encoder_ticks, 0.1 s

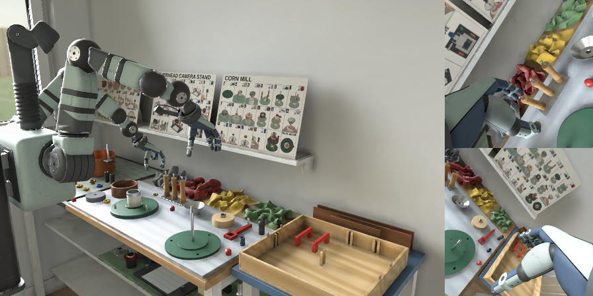R joints 170 -4 -68 115 -54 -31 -23, 369 -425 372, 0 0 -100, 100 0 0, 81, tips 13 -10 103, 18 89 104, 3 89 105, -11 90 102. L joints 138 1 24 103 16 1 -5, 561 73 174, 0 0 -100, -98 21 0, 58, tips 13 -4 105, 20 -75 105, 5 -74 105, -8 -34 56. Torso joints 786. Base. Camera -376 -1211 657, 70 66 -25, 68 -73 -1
3978,2008,1278,3356,1432,1699,1789,81,13,-10,103,18,89,104,3,89,105,-11,90,102,3622,2062,2321,3223,2235,2057,1988,58,13,-4,105,20,-75,105,5,-74,105,-8,-34,56,786,0,0,2048

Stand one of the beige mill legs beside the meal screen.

3978,2008,1278,3356,1432,1698,1789,81,13,-10,103,18,89,104,3,89,105,-11,90,102,3568,2030,2313,3085,2262,1986,2012,50,12,-8,105,20,-70,105,5,-69,105,-8,-35,55,786,0,0,2048
